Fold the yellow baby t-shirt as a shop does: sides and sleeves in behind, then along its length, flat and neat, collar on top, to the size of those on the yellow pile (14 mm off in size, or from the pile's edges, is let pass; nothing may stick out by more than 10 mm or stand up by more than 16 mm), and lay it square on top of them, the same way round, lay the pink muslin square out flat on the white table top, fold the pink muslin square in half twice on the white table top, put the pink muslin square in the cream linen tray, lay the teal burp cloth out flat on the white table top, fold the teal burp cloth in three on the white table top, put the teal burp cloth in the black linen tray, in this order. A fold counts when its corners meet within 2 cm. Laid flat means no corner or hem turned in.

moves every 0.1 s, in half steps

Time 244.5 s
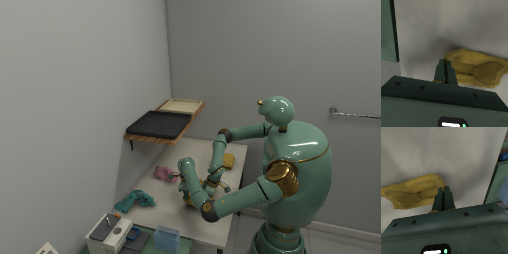C526 R515733498478598503470496405003e546669564 L488731503495600498532503595004e516689438

R509476530495500504500 L509478530495500504500
R509478530495500504500 L510476533495500504500
R510480533495500504500 L510478535495500504500
R510480535495500504500 L510480535495500504500
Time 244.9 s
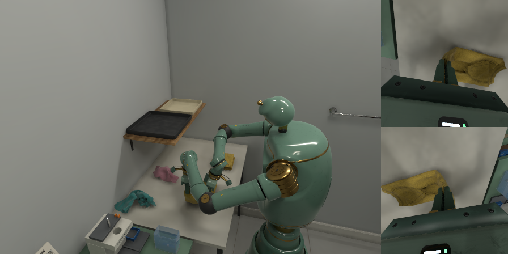C526 R517728504475597500470492405003e548666574 L490727510492600494532508594004e514685445

R510484535493498503500 L510484535494500506500
R510488535493498503500 L510488535494500506500
R509492537493500503500 L511490538493500503500
R510492540493500503500 L512492541493500503500
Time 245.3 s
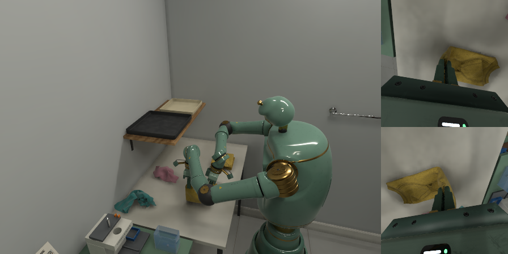C526 R518725511473596496471487405003e552665584 L492725517489599490531513594004e514681454

R513494542493500503500 L512492544493500503500
R514494545493498503500 L512494544493500503500
R512496544492498502500e535512553 L513494542492500505500
R511498538492500502500 L513496539493500503500
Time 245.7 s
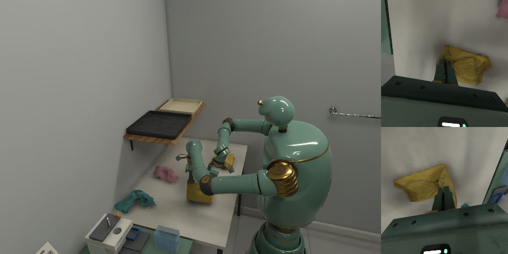C526 R521724521471595490472481406003e558666596 L494723527487598484531519593004e516678466

R508498532494500501500 L510496533493500503500
R506498523496500502500 L508496524
R504498512 L505498515
hold
